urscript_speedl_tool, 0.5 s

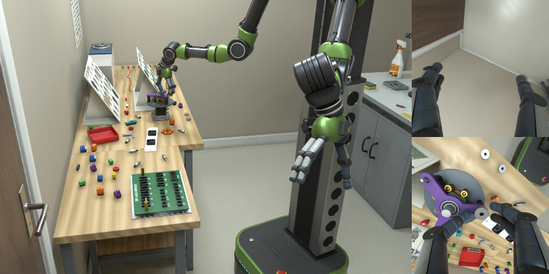R -200 701 1976, 5 100 -5, 76 -7 -64, 34, tips 0 -26 145, 12 25 147, -12 25 147. L 264 470 764, -15 88 -46, 87 33 35, 126, tips 0 75 145, 12 -74 147, -12 -74 147. Base. Camera 1654, 0 43 90, 100 -1 0

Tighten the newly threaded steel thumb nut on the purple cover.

speedl(in_tool([0.000, 0.000, 0.000, 0.00, 0.01, -0.01]), a=5) # right
rq_move(206) # right
set_thumb([0.000, 0.011, 0.000]) # right
set_index([0.000, -0.012, 0.000]) # right
set_middle([0.000, -0.012, 0.000]) # right
speedl(in_tool([0.000, 0.000, 0.000, 0.00, 0.00, 0.00]), a=5) # left
rq_move(0) # left
set_thumb([0.000, 0.000, 0.000]) # left
set_index([0.000, 0.000, 0.000]) # left
set_middle([0.000, 0.000, 0.000]) # left
set_base([0.000, 0.000, 0.000])
